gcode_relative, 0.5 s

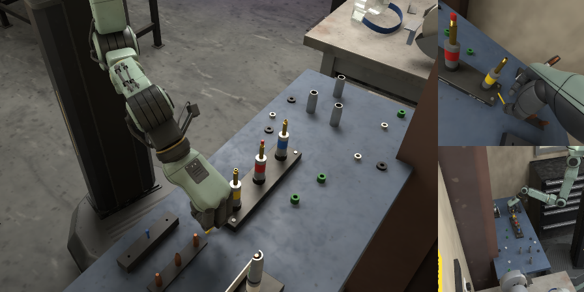R 573 -54 52, 0 0 -100, 98 21 0, 11, tips 19 34 148, 20 77 150, 8 52 90, -14 48 80. Base. Camera 1004 -349 767, -57 42 -70, 60 80 0

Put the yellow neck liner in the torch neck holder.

G91 G1 X1.7 Y-1.2 Z-6.2 A0.0 B0.0 C-8.6 S2.9
M100 (thumb) 0.8 6.4 -1.4
M100 (index) 1.4 -7.9 -2.0
M100 (middle) 0.1 0.2 -4.1
M100 (ring) 0.0 0.0 -3.1
